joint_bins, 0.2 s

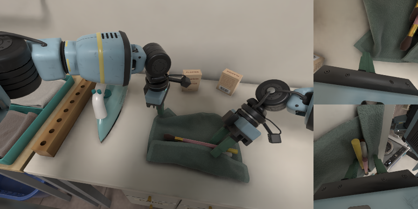R joints 122 43 -113 98 -42 63 -46, 429 -125 852, -43 57 -70, -85 0 53, 44. L joints 121 18 -103 83 97 -73 -36, 551 50 845, -2 -10 -100, -99 17 0, 0. Torso joints 379. Base. Head 9 49. Camera 202 12 1278, 65 10 -75, 15 -99 0

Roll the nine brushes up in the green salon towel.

127 128 128 127 128 128 127 102 125 121 131 116 130 124 97 1 129 128 128 128 128 128
